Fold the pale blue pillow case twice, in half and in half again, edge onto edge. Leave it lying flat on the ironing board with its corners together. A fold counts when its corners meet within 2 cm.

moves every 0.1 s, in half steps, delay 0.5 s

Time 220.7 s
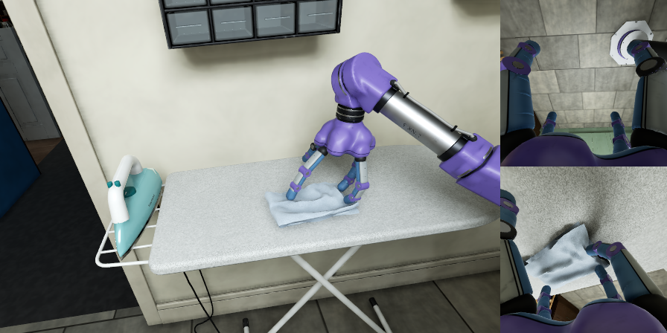C531 R546606399491599496540500408168t500362663i520500679m500549679r370500668 L451566225500600500565500576195t500610679i610500679m500390679r390500679

hold
R513488504497504501500t500522512i520500503m500521500r526500511
R529476509492508503500t500546516i550500500r532500511
R548462516489514504500t500544514
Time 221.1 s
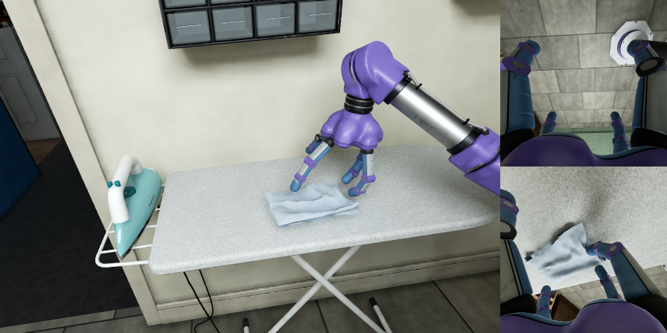C531 R548602399487599498540504408168t500362663i520500679m500549679r370500668 L451566225500600500565500576195t500610679i610500679m500390679r390500679

R559454520487518505500t500533505r518500503
R569450522484522506500t500520500r513500500
R576450526481524507500t500517500r512500500
R580454527480524506500t500514500r511500500
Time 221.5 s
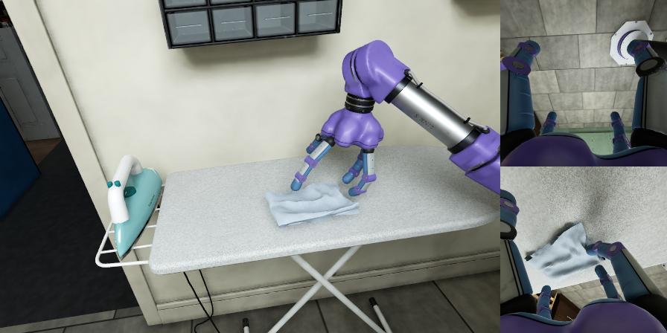C531 R550600400487599497538502408165t500373670i528500680m500557679r381500674 L451566225500600500565500576195t500610679i610500679m500390679r390500679

R578458527480524506500t500510500r512500500
R579466525481524507500t500506500r512500500
R575472523482524505500r512500500
R567478521484520506500i499500500m500499500r501500500
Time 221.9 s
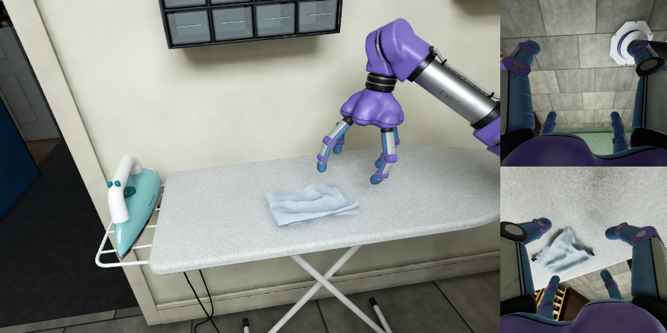C531 R560592403483598491527496404135t500414679i568500679m500569679r406500679 L451566225500600500565500576195t500610679i610500679m500390679r390500679

R555482520487518505500t500507499i490500499m500490499r507500500
R543486516489514504500t500501500i501500500m501500500r505500500
R532490511492510503500t500499500i502500500r505500500
R519496507m500505501r503500500
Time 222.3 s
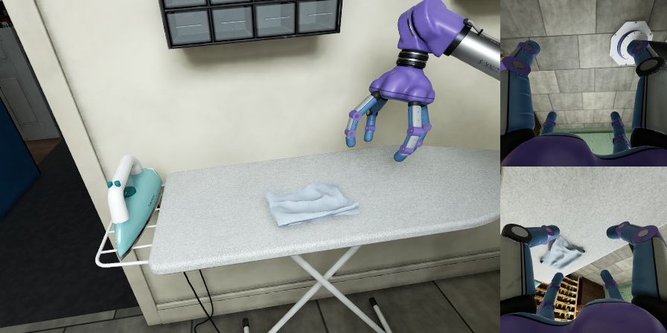C531 R576583408477595481510483402121t500429679i569500679m500570679r420500679 L451566225500600500565500576195t500610679i610500679m500390679r390500679

hold
hold
hold
hold
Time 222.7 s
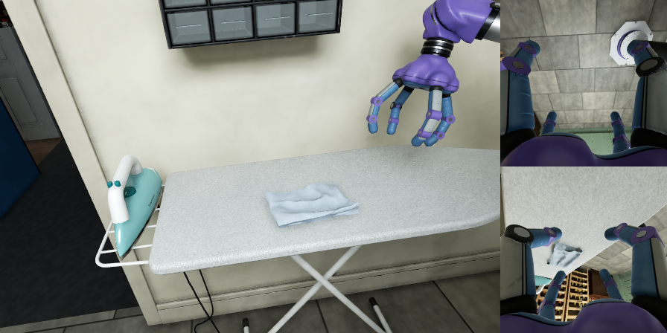C531 R589579412470592475497473404113t500433679i566500679m500566678r428500679 L451566225500600500565500576195t500610679i610500679m500390679r390500679

Rt500520501i518500499m500488501r482500499
Rt500518502i519500499m500489502r481500499
Rt500518502i519500499m500489502r481500499
Rt500520499i519500497m500488501r481500497
Rt500517498i519500496m500487500r483500497
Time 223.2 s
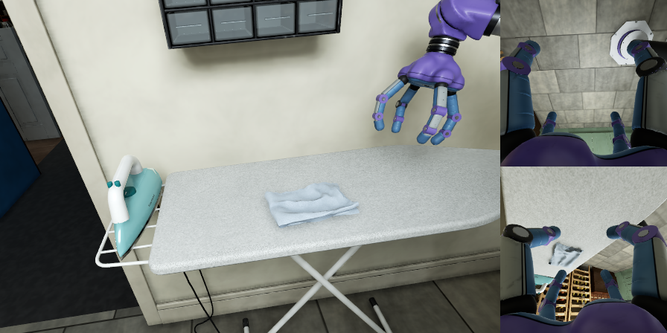C531 R591578413470592475496472404120t500430679i569500679m500570679r430500679 L452566225500600500565500576195t500610679i610500679m500390679r390500679

Ri519500495m500486499r485500497
Ri519500494m500486498r489500498
Ri518500493m500486498r492500499
Ri516500494r493500499
